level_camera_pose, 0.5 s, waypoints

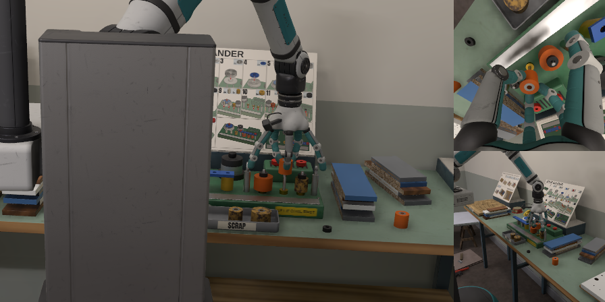R 179 560 1678, 2 100 1, 2 -1 100, 29, tips 0 -23 146, 89 -29 145, 13 18 146, -12 17 145, -89 -29 145. Base. Camera 646, 2 31 95, 100 -5 0
R545640669502600501502499600029t500500500i500500500m500500500r500500500l500500500 B500500500

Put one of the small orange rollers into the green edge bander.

R545647669502600501502499600013t500508496m495491495r503495497l500500501
